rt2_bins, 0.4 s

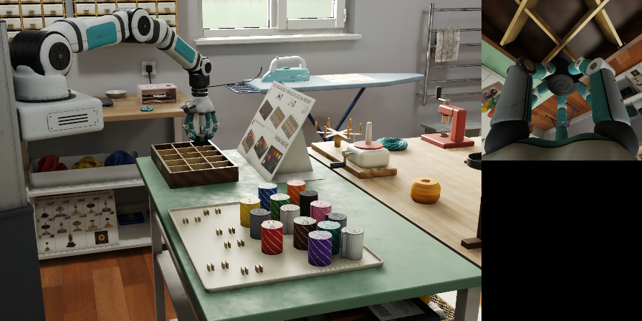R 712 320 882, 0 0 -100, 45 89 0, 45, tips 0 -30 147, 29 -9 146, 18 25 147, -17 25 146, -29 -9 146. Base. Camera -382 -1441 1396, 56 78 -28, 81 -59 -1

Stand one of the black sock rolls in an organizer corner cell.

0 129 128 122 128 128 128 206 128 128 128 128 128 128 128 128 128 128 128 128 128 128 128 128 128 128
